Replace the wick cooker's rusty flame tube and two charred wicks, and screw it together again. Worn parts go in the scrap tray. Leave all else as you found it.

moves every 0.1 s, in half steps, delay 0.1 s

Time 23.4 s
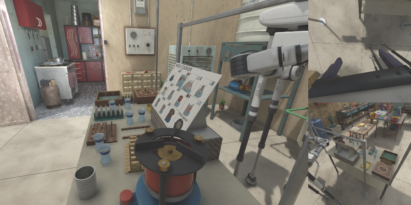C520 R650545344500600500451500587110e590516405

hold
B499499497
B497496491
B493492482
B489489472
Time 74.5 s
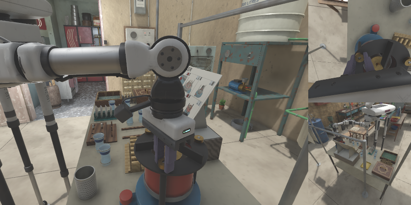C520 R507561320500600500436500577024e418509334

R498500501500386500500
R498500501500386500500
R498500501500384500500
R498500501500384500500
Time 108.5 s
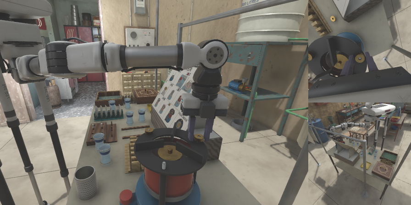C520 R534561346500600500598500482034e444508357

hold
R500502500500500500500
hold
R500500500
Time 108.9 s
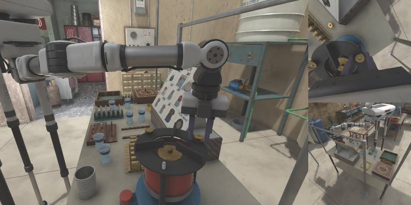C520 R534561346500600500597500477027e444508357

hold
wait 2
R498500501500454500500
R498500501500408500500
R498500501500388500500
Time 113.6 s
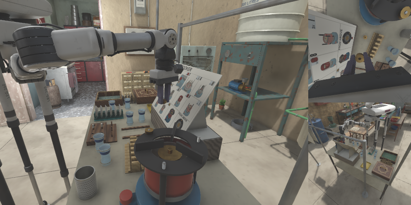C520 R510553398500600499423500437024e435501348

R442552581500532500500e510518505
R443556578500532500500e514520508
R446564575503532501500
R449568570503532501500
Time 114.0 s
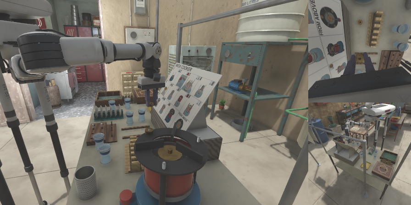C520 R498563415500600499410500457024e436504349

R453572564500532500500
R458578560500534500500
R464584560500532500500
R473588559500532500500
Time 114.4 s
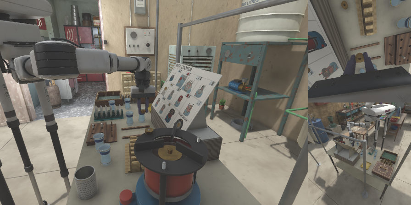C520 R488579429500600500402500479024e441509353

R483592553500530500500
R496592546502526499500
R507584536502518499500
R511574526500512500500
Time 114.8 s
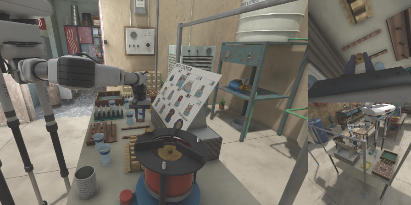C520 R485599441500600500400500501024e449518361

R508556516
R503542508
R501532502
R501528502501500497518
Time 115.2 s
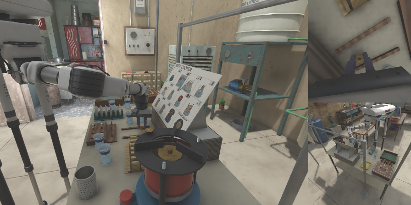C520 R486612444500600499400500506024e452527366

R501518502
R500506500500500500500
hold
hold
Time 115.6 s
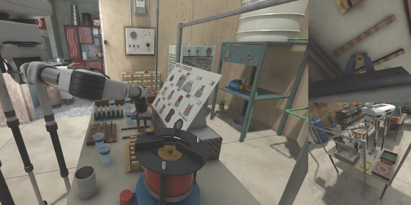C520 R486615445500600500400500506025e452527366

hold
hold
hold
R500480500
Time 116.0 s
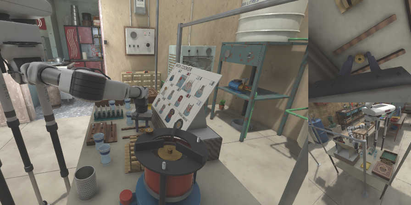C520 R486615445500600500400500506042e452528366

R499454498500504500500
R502430489500520500500
R503420478500540500500
R505420466500564500500
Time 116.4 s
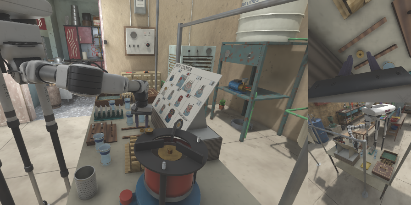C520 R487605443500600500401500516042e451523364

R507426455500584500500
R507432449500594500500e468466459
R505434445500596500500
R507438442500596500500
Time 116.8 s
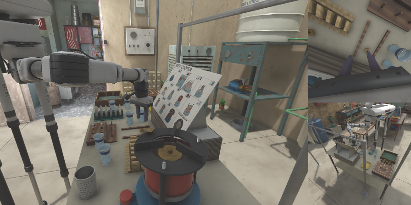C520 R488589433501600500429500570042e445514357

R506440440501596502500
R508444440501596502500
R507444438500596500500
R506448436498596501500
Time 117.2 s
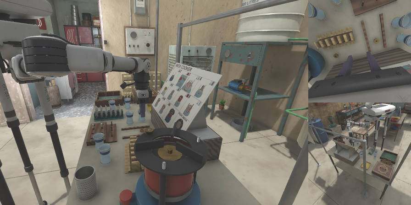C520 R489576420500600500492500600042e437506349

R508448433498594501500
R509450433500594500500
R511450430500596500500
R513454429500596500500e462484478
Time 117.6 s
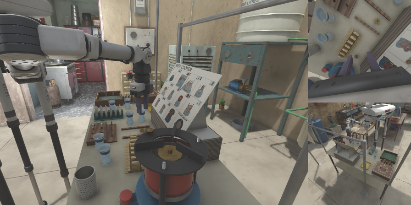C520 R490565406500600500558500581042e428497343

R512456428500596500500e466500476
R511460426500596500500e465490481
R511464424500596500500e469500479
R512472421500596500500e472504481
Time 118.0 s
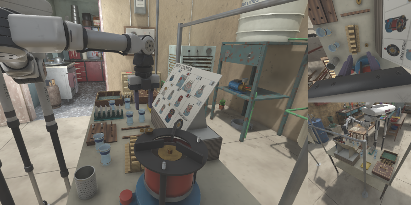C520 R492556391500600500597500523042e419494339

R510480417501596502500e471496485
R513488414498596501500
R515496414498592501500
R516506415500580500500
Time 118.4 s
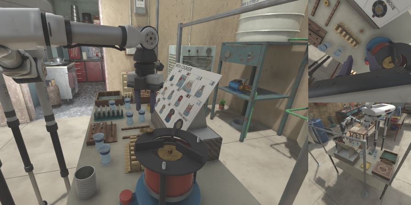C520 R495552371500600500585500447042e412492336

R517510419500566500500
R514512433500544500500
R511512454499522498500
R506508476499508498500
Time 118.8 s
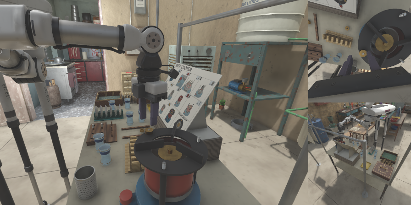C520 R498554357500600500562500421042e410492334

hold
hold
hold
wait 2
R498516501
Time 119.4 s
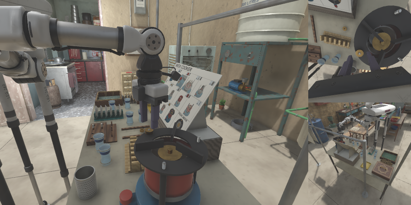C520 R498555356500600500561500421042e410493334

R499532503
R501536502
R501530502
R500518500
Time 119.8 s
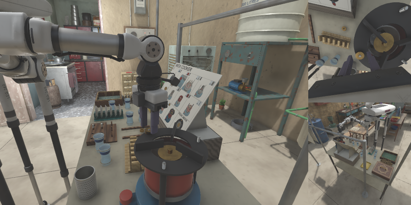C520 R498560356500600500561500421042e410495334

R500506500498500501500
hold
hold
R500500500
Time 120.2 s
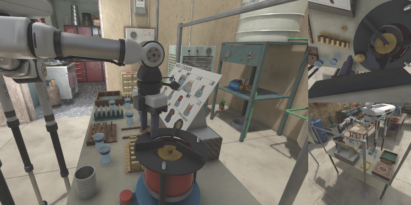C520 R498562356500600499561499421042e411496334

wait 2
R499500498500500500460
R499500498500500500460
R500500500500500500460
R500500500500500500464
hold
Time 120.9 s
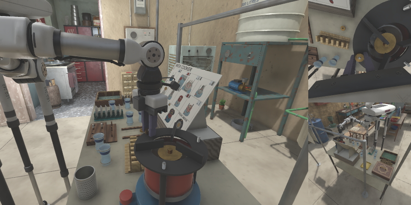C520 R498562356500600499561499421024e411496334

hold
R498500501501492502500
R498500501501450502500
R498500501501406502500
R498500501501386502500e501530491
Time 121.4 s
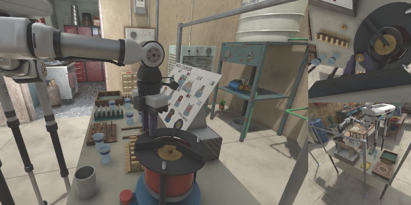C520 R498562355500600499572499430024e411496333

R498500501501380502500
R496500501501380502500
R496498501501380502500
R496500501501380502500
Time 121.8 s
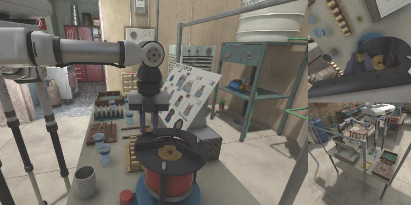C520 R498562355501600500600499508024e411502332

R496500501501380502500
R496500501499380503500
R496500501499380503500
R496498501499380503500
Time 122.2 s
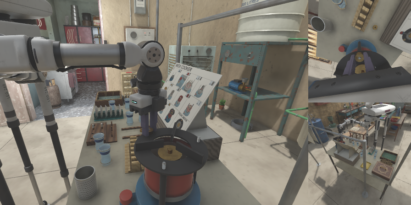C520 R498562355501600500548500587024e411506331

R496498499499378503500
R496500499499378503500
R496500499499380503500
R496500499499380503500
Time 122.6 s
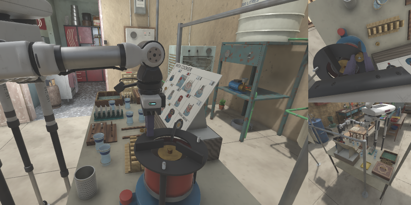C520 R498562356500600500474500596024e411508330

R496500499498380501500
R496500499498380501500
R497500499499380503500
R497500499499380503500
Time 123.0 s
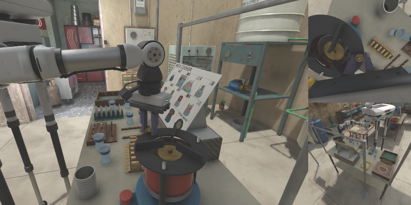C520 R498562356500600500405500531024e412511330

R497500499500380500500
R497500499500380500500
R497500499501380502500
R499500498501382502500
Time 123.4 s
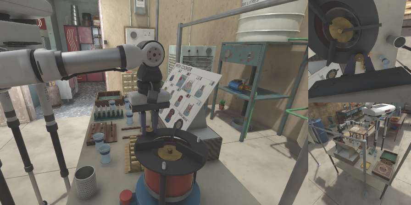C520 R498562356500600500410500456024e412513330

R499500498500382500500
R500500500500380500500
R500500500498388501514
R500500500498430501510e504512501
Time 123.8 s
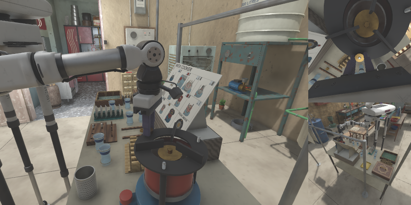C520 R498562356500600500476500403024e412515330

R500500500500474500500
hold
hold
hold
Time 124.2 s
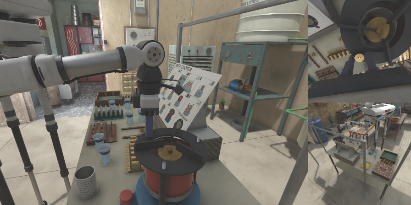C520 R498562356500600500507500400034e412516330

R500500500500508500500
R500500500500550500500
R500500500500594500500
R500500500500616500500
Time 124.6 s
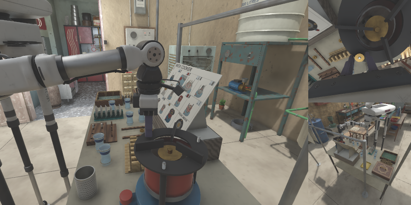C520 R498562356500600500492500400034e412516330

R500500500500622500500
R500500500500624500500
R500500500500622500500
R500500500500622500500
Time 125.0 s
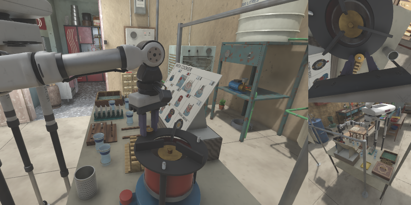C520 R498562356500600500419500442034e412514330

R500500500500622500500
R500500500500622500500
R500500500500622500500
R498500501500622500500
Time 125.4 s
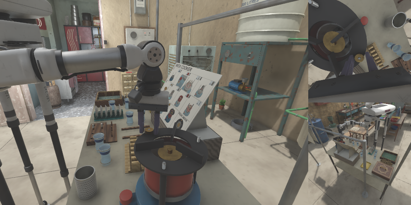C520 R498562356500600500404500527034e412512330

R500500500500622500500
R500500500497622499500
R500500500498622501500e496490501
R500500500500622500500
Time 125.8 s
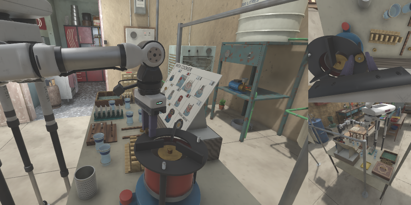C520 R498562356500600499472501596034e411508330

R500500500500622500500
R500498500499622498500
R500500500499622498500
R500500500500622500500
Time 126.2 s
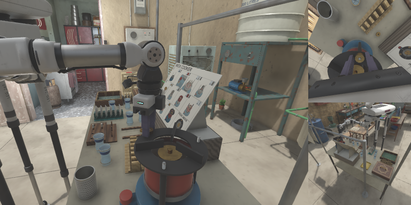C520 R498562356500600500558500582034e411505331

R500498500500622500500e499486503
R500500500500622500500
R499500498500622500500
R500500500500622500500
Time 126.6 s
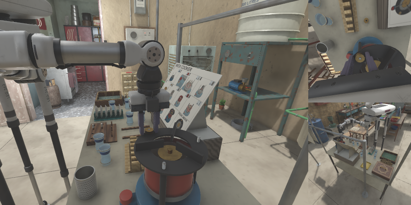C520 R498562356500600500600500506034e411501332

R500500500500614500466
R500500500500572500500
R500500500500528500500
hold
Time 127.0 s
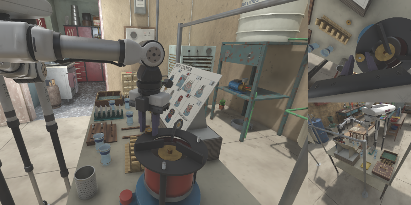C520 R498562356500600500584500445034e411498333

hold
hold
hold
hold
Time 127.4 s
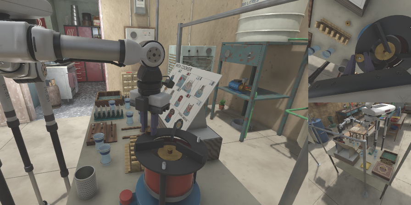C520 R498562356500600500582500443024e411498333

R498500501500450500500
R498500501500400500500
R498500501500378500500
R498500501500376500500
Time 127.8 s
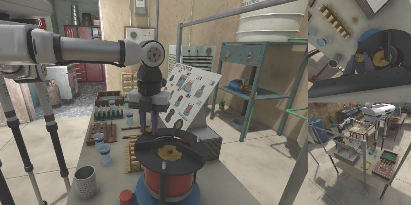C520 R498562355500600500600500496024e411501332

R496500501500376500500
R496500501500376500500e500524494
R496500501501376502500
R498500501501376502500
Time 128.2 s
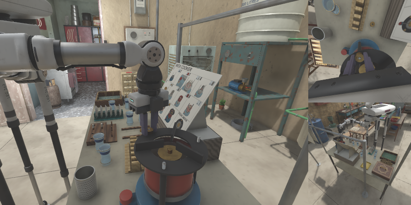C520 R498562355500600500573500568024e411504331

R496500501500374500500
R496500499500374500500
R496500499499376503500
R497500499499378503500
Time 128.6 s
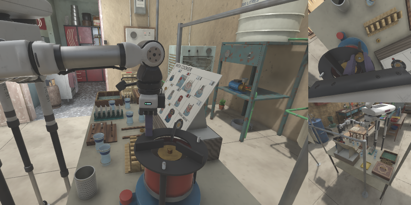C520 R498562356500600500492500600024e411508330

R497500499501378502500
R497498499500376500500
R497498499500376500500
R497498499500376500500
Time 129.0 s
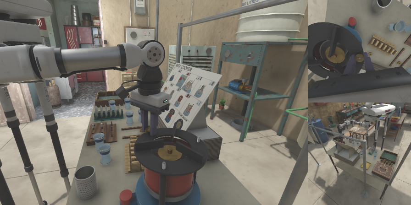C520 R498562356500600500417500556024e412510330

R497500499500378500500
R497500499498378501500
R497500499498378501500e499516498
R497500499500376500500
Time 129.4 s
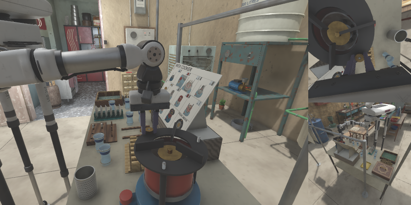C520 R498562356500600500405500470024e412512330

R497498499501376502500
R497498499499378503500
R497500499498378501500
R497500499498386501514
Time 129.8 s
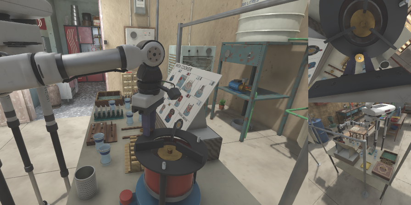C520 R498562356500600500464500407024e412515330

R497500499499426503510
hold
R498500501500496500500
R500500500500508500500
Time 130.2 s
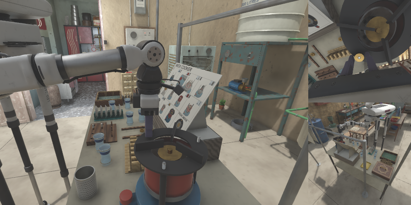C520 R497562356500600500507500400034e412516330

R502500499500550500500
R502498499500596500500
R500498500499618498500
R498500501498622501500e503496501
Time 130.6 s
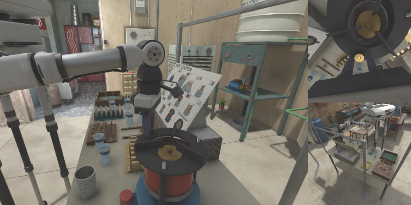C520 R498561356500600500462500408034e412515330

R498502501500622500500
R500502500500622500500
R500500500500622500500
R500500500500622500500
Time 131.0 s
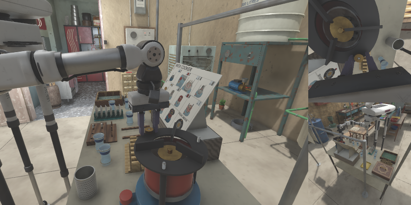C520 R498562356499600500401499483034e412513330

R500500500499622498500
R500498500499622498500
R500498500500622500500
R500500500500622500500
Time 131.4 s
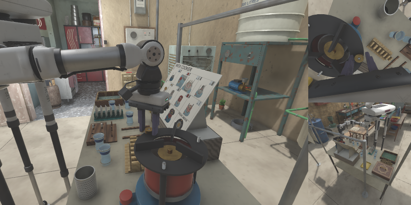C520 R498561356500600500418500557034e411511330

R502500499500622500500
R500500500500622500500e498494501
R500500500500622500500
R500500500500622500500
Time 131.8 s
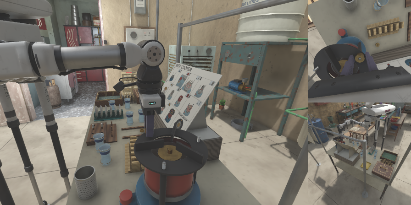C520 R498562356499600500505500600034e411508330

R500498500499622498500
R498500501497622499500
R498500501500622500500
R501500502500622500500
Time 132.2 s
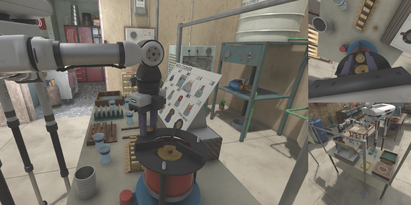C520 R497562356500600499574501567034e411505331

R502500499500622500500
R502500499500622500500e501486504
R500500500500622500500
R500500500500614500466
